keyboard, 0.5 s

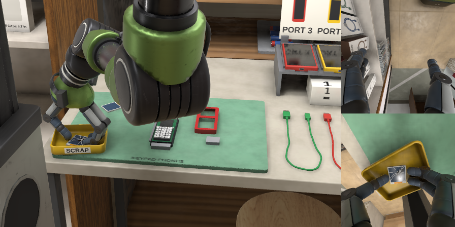R -196 556 916, 3 100 -1, 94 -3 -35, 34, tips 0 -26 129, 12 25 131, -12 26 131. L -709 485 1047, 0 100 0, -21 0 -98, 126, tips 0 75 145, 12 -74 147, -12 -74 147. Camera 570, 0 47 88, 100 1 0

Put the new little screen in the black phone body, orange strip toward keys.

R> d8 r39 w24 e5
